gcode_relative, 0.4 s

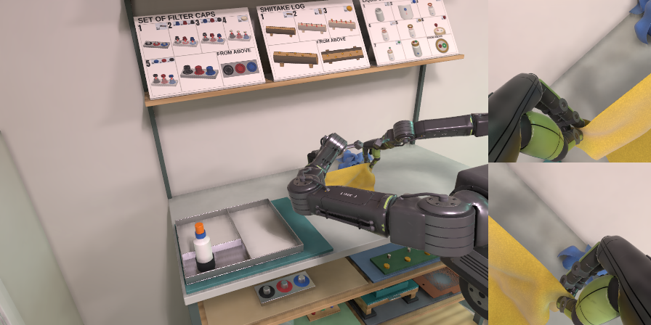R 654 -81 128, 19 -1 -98, 96 19 18, 0, tips 13 31 123, 23 45 124, 6 45 125, -10 43 56, -22 42 51. L 664 130 129, 19 0 -98, -98 11 -18, 0, tips 16 -37 124, 24 -48 125, 6 -42 122, -10 -43 56, -22 -42 51. Base. Camera -330 694 699, 88 -23 -41, -28 -95 -9

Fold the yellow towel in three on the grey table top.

T1 G91 G1 X-0.3 Y-0.5 Z0.1 A-0.2 B0.5 C0.0 S0.0
T2 G91 G1 X-0.1 Y0.4 Z-0.1
